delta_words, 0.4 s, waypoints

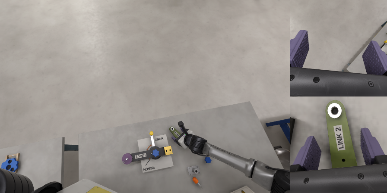R 209 858 77, -30 89 34, 75 0 66, 69. L -381 110 214, 44 62 65, 70 21 -68, 94. Base. Head 20 69. Camera 897, 0 93 36, 100 0 0

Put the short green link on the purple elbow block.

R left 2 down 18 away 3 tipaway 0 close 28 L right 0 B500500500
